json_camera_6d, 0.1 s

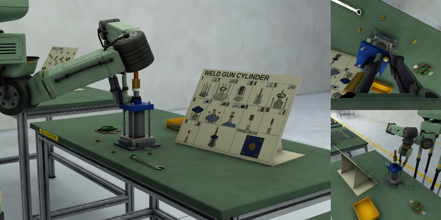R -154 -41 1676, 15 98 14, -84 5 55, 19. Base. Camera 408, 0 -99 -17
{"arm": {"position": [-0.154, -0.041, 1.676], "rotation": [-0.528, 0.197, -0.826, -0.836, 0.048, 0.546], "gripper": 0.019}, "base": [0.000, 0.000, 0.000]}

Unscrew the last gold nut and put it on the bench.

{"arm": {"position": [-0.156, -0.040, 1.679], "rotation": [-0.870, 0.198, -0.451, -0.469, -0.052, 0.882], "gripper": 0.019}, "base": [0.000, 0.000, 0.000]}
